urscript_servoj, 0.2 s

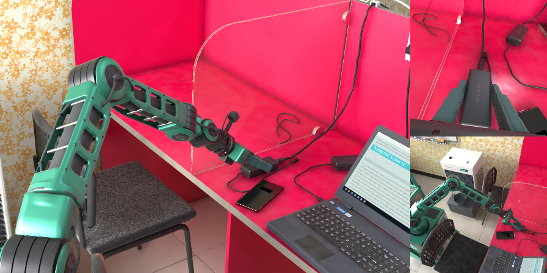R joints -49 58 -33 84 6 -1 -139, 1090 262 28, 81 -3 -59, -4 -100 0, 49. Camera -40 -992 999, 52 72 -47, 82 -58 3
servoj([-0.8611, 1.0118, -0.5832, 1.4628, 0.1112, -0.0162, -2.4213])
rq_move(157)

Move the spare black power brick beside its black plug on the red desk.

servoj([-0.8156, 1.0498, -0.5855, 1.3718, 0.0816, 0.0194, -2.4338])
rq_move(179)
